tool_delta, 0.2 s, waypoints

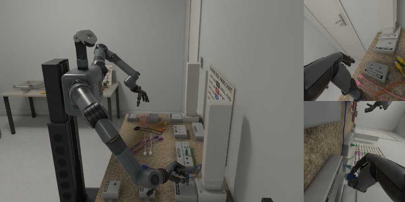R 159 728 961, 90 44 6, 5 -23 97, 7, tips 20 29 124, 25 59 125, 6 45 63, -14 43 56. L -77 661 1813, 9 99 -6, -58 1 -81, 96, tips 17 13 122, 29 -106 123, 6 -107 125, -18 -107 121. Base. Camera 808, 0 34 94, 100 0 0

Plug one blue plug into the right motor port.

R503500502502499499493t502517495i498485494m500500501r500500501 L500500500 B500500500
